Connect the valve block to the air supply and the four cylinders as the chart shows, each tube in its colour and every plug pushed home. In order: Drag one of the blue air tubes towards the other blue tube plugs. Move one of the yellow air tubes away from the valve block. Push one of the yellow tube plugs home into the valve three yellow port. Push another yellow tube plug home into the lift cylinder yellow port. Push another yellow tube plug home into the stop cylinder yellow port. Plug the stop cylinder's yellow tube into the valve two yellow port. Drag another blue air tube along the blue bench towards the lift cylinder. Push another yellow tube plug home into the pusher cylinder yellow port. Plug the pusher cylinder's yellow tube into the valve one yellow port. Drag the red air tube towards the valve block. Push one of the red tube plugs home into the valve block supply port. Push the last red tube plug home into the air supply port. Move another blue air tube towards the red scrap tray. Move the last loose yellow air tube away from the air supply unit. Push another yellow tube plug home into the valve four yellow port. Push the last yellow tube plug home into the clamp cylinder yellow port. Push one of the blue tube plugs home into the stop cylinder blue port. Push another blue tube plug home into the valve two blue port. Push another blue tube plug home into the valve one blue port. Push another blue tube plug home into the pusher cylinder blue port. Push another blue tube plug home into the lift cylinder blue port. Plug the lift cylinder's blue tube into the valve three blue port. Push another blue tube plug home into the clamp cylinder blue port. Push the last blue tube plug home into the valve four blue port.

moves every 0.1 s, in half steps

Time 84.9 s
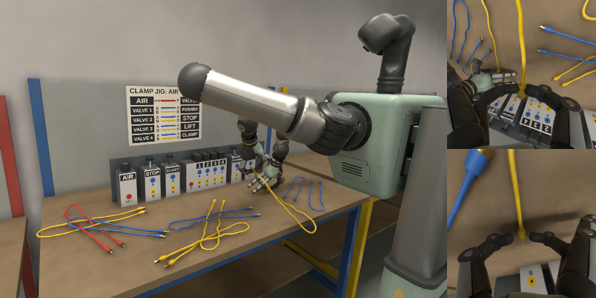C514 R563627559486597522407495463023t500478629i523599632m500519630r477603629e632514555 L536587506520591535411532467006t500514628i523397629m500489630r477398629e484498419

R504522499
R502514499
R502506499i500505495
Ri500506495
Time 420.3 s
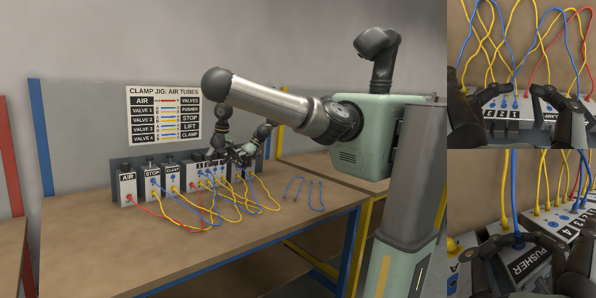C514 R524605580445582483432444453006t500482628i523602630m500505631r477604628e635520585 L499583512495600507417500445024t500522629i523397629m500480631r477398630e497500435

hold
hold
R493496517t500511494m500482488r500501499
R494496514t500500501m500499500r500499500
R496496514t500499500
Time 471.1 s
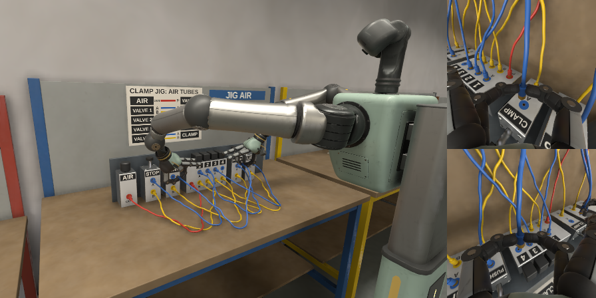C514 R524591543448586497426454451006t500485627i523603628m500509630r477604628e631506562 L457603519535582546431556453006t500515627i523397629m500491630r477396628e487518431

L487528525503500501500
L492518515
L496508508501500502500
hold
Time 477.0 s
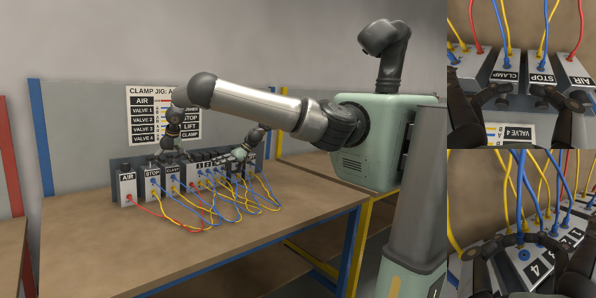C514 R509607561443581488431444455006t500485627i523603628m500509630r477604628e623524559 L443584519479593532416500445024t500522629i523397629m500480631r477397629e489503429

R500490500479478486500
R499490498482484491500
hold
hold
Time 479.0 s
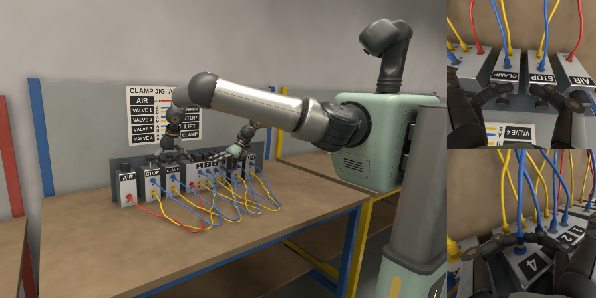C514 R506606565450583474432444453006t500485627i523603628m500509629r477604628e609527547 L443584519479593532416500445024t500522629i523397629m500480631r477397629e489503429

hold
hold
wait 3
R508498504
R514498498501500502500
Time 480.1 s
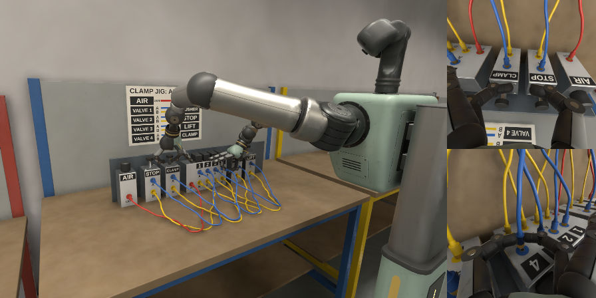C514 R507606565450582474432444453006t500485627i523603628m500509630r477604628e613526551 L443584519479593532416500445024t500522629i523397629m500480631r477397629e489503429

R499498504
R500498506
R502498506
R502500508
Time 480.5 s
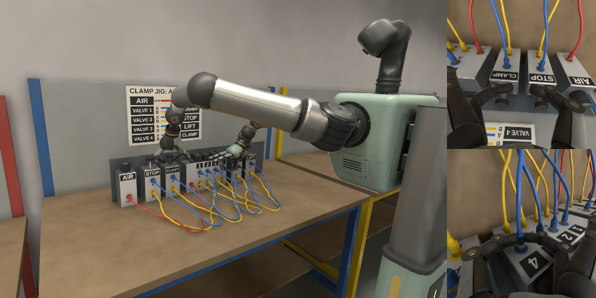C514 R506606566450582474432444453006t500485627i523603628m500509630r477604628e611526549 L443584519479593532416500445024t500522629i523397629m500480631r477397629e489503429

R502500506
hold
hold
R501502508
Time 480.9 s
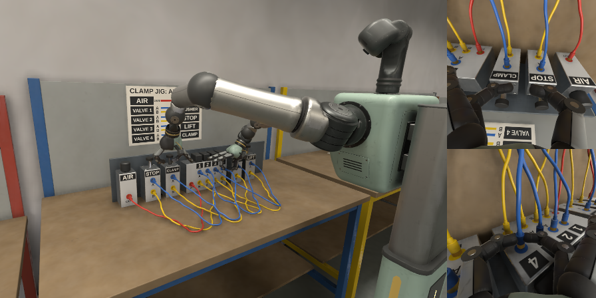C514 R506606566450582474432444453006t500485627i523603628m500509630r477604628e610527548 L443584519479593532416500445024t500522629i523397629m500480631r477397629e489503429

R501502510
hold
hold
R502500508
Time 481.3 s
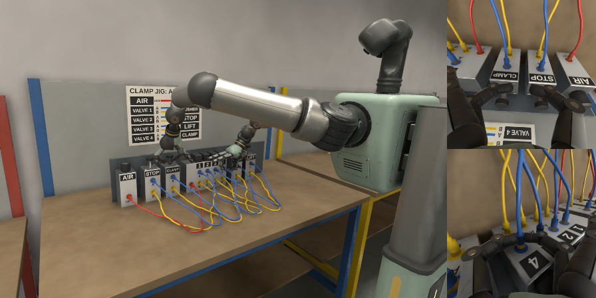C514 R505606566450582474432444453006t500485627i523603628m500509630r477604628e609527547 L443584519479593532416500445024t500522629i523397629m500480631r477397629e489503429

hold
R502502508503502501500
R504502507510510505500
R504500507516514510500
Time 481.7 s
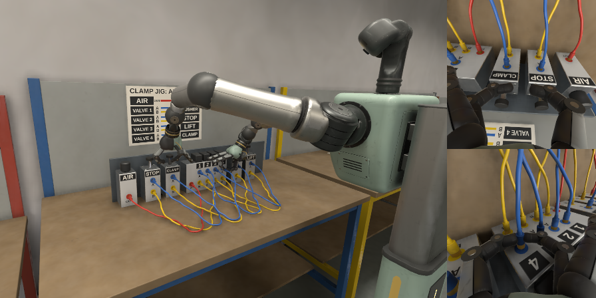C514 R505606566447582480431444453006t500485627i523603628m500509630r477604628e612527550 L443584519479593532416500445024t500522629i523397629m500480631r477397629e489503429

R505498509511510509500
R504498511
R500498513
R498498515502502499500
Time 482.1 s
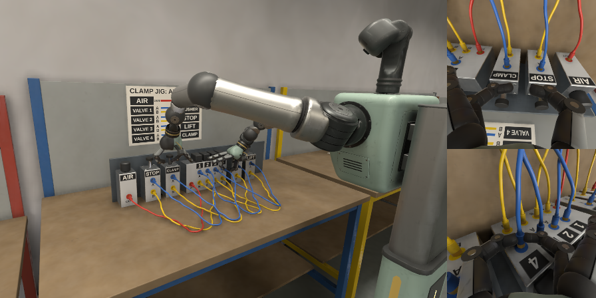C514 R505606567444581484432444453006t500486627i523603628m500509630r477604628e616526554 L443584519479593532416500445024t500522629i523397629m500480631r477397629e489503429

R498498520
R496498522
hold
Rr500503497
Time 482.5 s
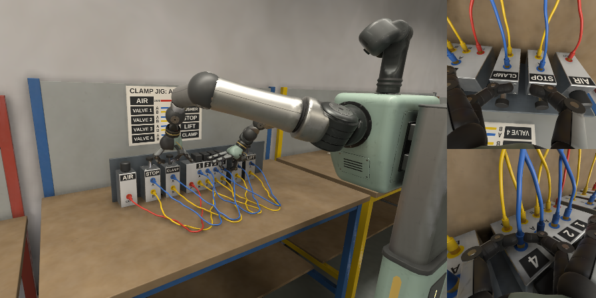C514 R505606567444581484432444452006t500486627i523603628m500509630r477604628e615527553 L443584519479593532416500445024t500522629i523397629m500480631r477397629e489503429

hold
hold
R497498518r500502498
R496498520
hold
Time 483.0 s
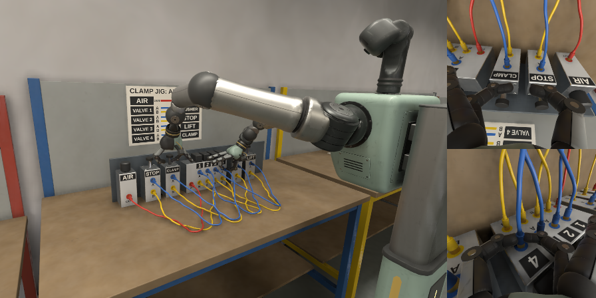C514 R505606567444582484432444452006t500486627i523603628m500509630r477604628e614527552 L443584519479593532416500445024t500522629i523397629m500480631r477397629e489503430

hold
hold
R499498517t500509495m500484491r500500499
R500498515t500500501m500499500r500499500
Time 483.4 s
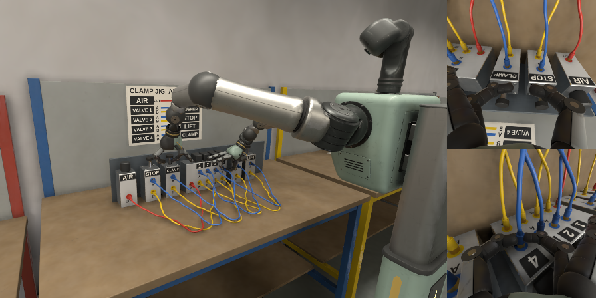C514 R505606567444581484432444452006t500486627i523603628m500510630r477604628e614527552 L443584519479593532416500445024t500522629i523397629m500480631r477397629e489503430

R502498514t500499500r500501500
R502498512m500499500r500503497
R503498510t500499499m500499499r500504496
Rt500499500m500500499
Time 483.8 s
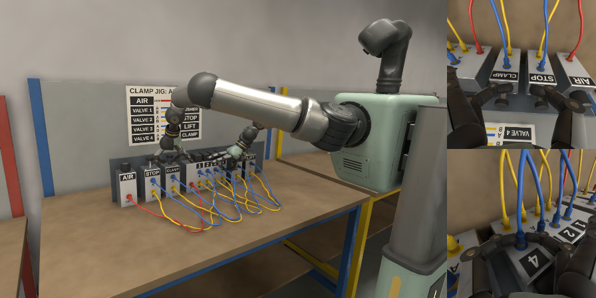C514 R504606568444582485433445451010t500484627i523603628m500512631r477604627e615526553 L443584519479593532416500445024t500522629i523397629m500480631r477397629e489503430

Rt500495500m500504499
R506494506t500491501m500509500r500502498
R516484505497506499500t500491502i500499501m500510500r500501499
R529468499499506498500t500496502m500506501r500501500e526470521
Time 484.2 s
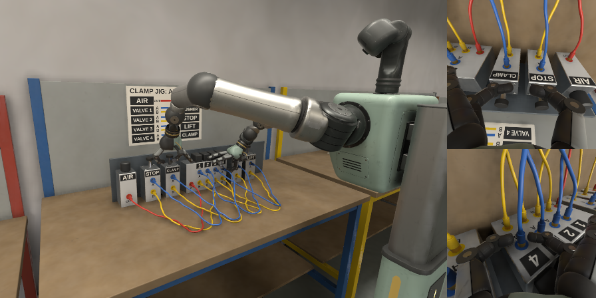C514 R505606568444582485432445451020t500479627i523603628m500517630r477604627e616525554 L443584519479593532416500445024t500522629i523397629m500480631r477397629e489503429

R545448482501506496500t500500501r500500501e542448533
R557432461505504494500t500502500m500499500r500497503
R562424443508502491500t500502500m500499500r500497503
R560422431508502491500
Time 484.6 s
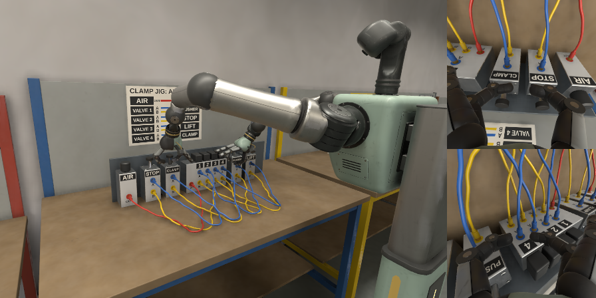C514 R516592561447584490429450452025t500477628i523602629m500520631r477602630e628512561 L443584519479593532416500445024t500522629i523397629m500480631r477397629e489504429

R556424424510502491500r500502498
R556424424510502491500r500502498
R558422423510502491500e515430489
R560424424510502491500r500502498e509428481
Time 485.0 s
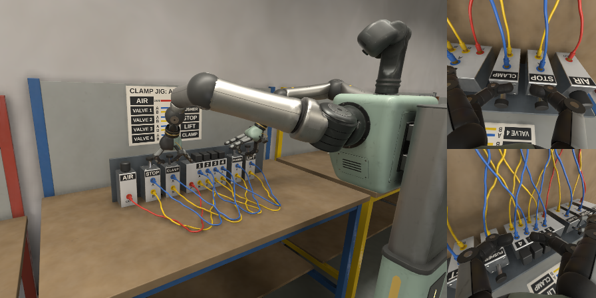C514 R528576545452588497425458450025t500478629i523602629m500520630r477601631e634498561 L443584519479593531416500445024t500522629i523397629m500480631r477397629e489503429

R558424425510502491500
R555428428511502488500
R536448461516502484500
R513474500519504481500
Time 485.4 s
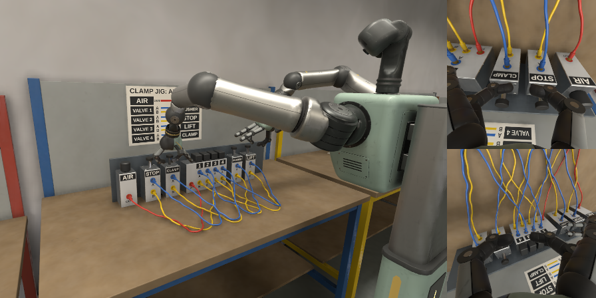C514 R538562532459591507421469447025t500478629i523602629m500520630r477601631e635484555 L443584519479593532416500445024t500522629i523397629m500480631r477397629e489503429

R482512543517504482500
R459542576515502487500e445516473
R453558590512500490500e442530476
R454558592512500492500
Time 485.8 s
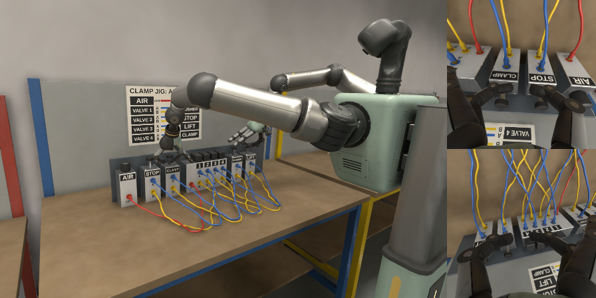C514 R531569546470594518417484446025t500478629i523602629m500520630r477601631e624485549 L443585519479593532416500445024t500522629i523397629m500480631r477397629e489503429

R456554585512502492500
R460550578512502492500
R462542566513500494500
R469536556511500494500
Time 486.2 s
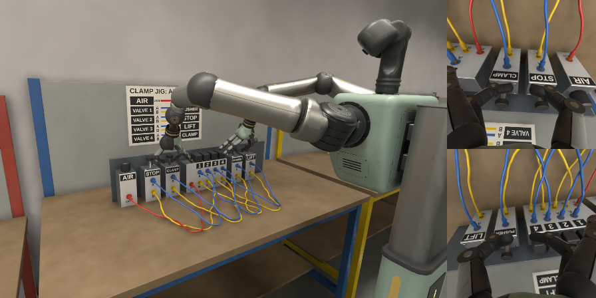C514 R522580564477594526416494446025t500478629i523602629m500520630r477601631e611495542 L443584519479593532416500445024t500522629i523397629m500480631r477397629e489503429

R479526540509500495500
R489514524509500495500
R497506511
hold
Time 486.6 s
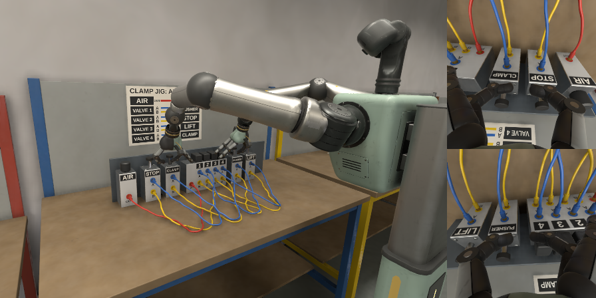C514 R518585570481593531416500446025t500478629i523602629m500520630r477601631e605500537 L443584519479593532416500445024t500522629i523397629m500480631r477397629e489503429

hold
hold
R526498502497500499500 L523498493497500499500
R554498504495500497500e536478533 L545498484494500495500
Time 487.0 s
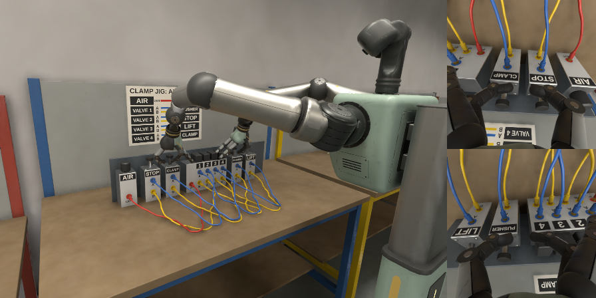C514 R520585571481593530416500446025t500478629i523602629m500520630r477601631e606500539 L444585519480593531416500445024t500522629i523397629m500480631r477397629e489503429

R586496506495500497500 L574494475492500494500
R611496507492500496500 L599492469489500493500
R624496509492500496500 L613494464487500492500
R627496510492500496500 L612496463487500492500
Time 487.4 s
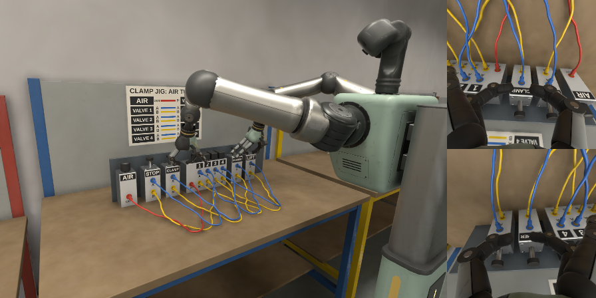C514 R541584572483595526416500446025t500478629i523602629m500520630r477601631e624492553 L464584512484596524416500445024t500522629i523397629m500480631r477397629e489502423

R627498510492500494500e598480551 L613498460487500492500
R624498509492500494500e599482540 L613500460487500492500
R624498509492500494500e601488535 L609498461489500491500
R629500512492500494500e606494529 L606498464489500491500e507480508
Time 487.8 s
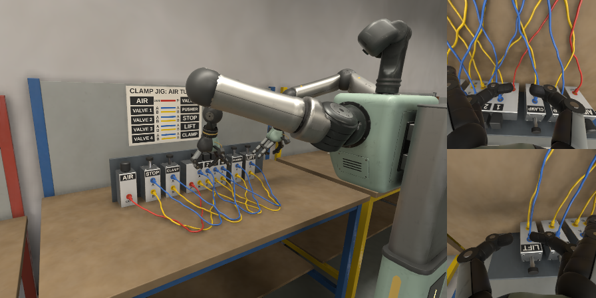C514 R565584574485597522416500446025t500478629i523602629m500520630r477601631e648488563 L485584505489598516416500445024t500522629i523397629m500480631r477397629e490501420

R628498512492500494500e606496523 L592496471489500493500e509470514
R627498510492498494500e605500515 L574496477489500493500e507478517
R627498510492500494500e607502508 L555498481492500494500e503488516
R625498511492500494500e609506501 L536500487494500495500e502494514
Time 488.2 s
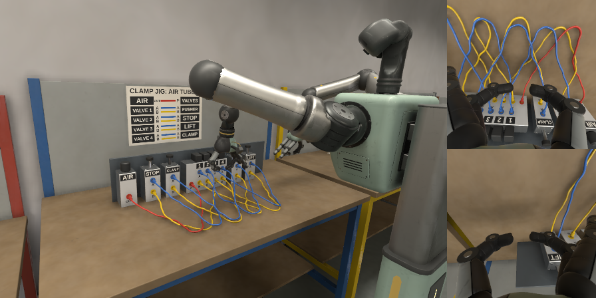C514 R596584577489598516416499445025t500478629i523602629m500520630r477601631e673487566 L504584498494599509416500445024t500522629i523397629m500480631r477397629e491496422

R621498510492500494500e605510494 L519498494
R616498508492500494500
R603498507494500494500
R584498507494500495500
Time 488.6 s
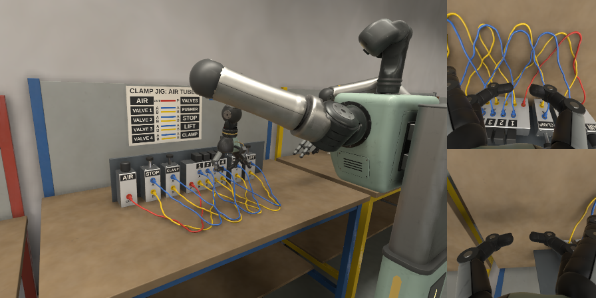C514 R621584579492599510416499445025t500478629i523602629m500520630r477601631e696491564 L506584497495600508416500445024t500522629i523397629m500480631r477397629e491496423

R560498504494500495500 L499500498
R540498502
R519498500
R506498500499500498500
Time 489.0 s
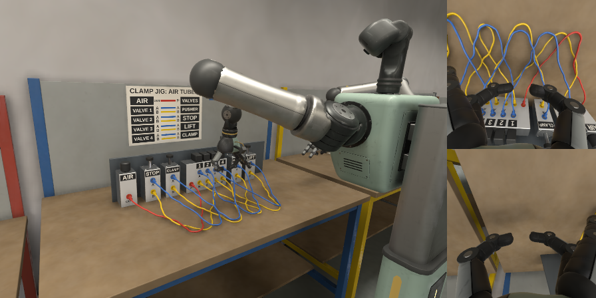C514 R630584579494600507416499445025t500478629i523602629m500520630r477601631e704493562 L506584497495600508417500445024t500522629i523397629m500480631r477397629e491496423

R501498497
hold
hold
hold
R499498498
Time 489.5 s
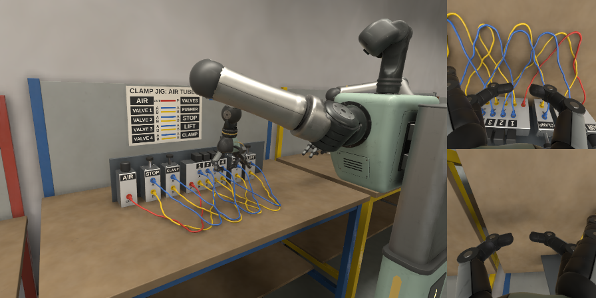C514 R630584579495600507417499445025t500478629i523602629m500520630r477601631e704493562 L506584497495600508416500445024t500522629i523397629m500480631r477397629e491496423

hold
hold
hold
hold
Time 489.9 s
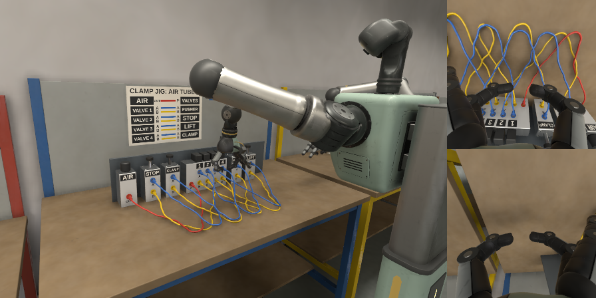C514 R630584579495600507417499445025t500478629i523602629m500520630r477601631e704493562 L506584497495600508416500445024t500522629i523397629m500480631r477397629e491496423

hold
hold
hold
hold
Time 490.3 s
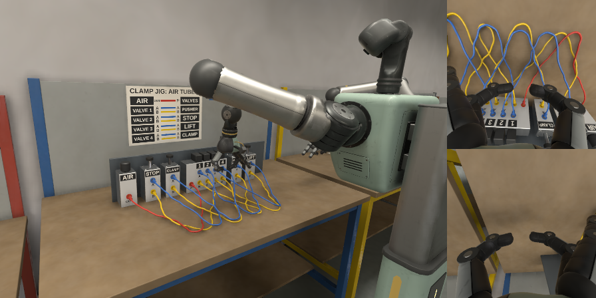C514 R630584579495600507417499445025t500478629i523602629m500520630r477601631e704493562 L506584497495600508416500445024t500522629i523397629m500480631r477397629e491496423

done
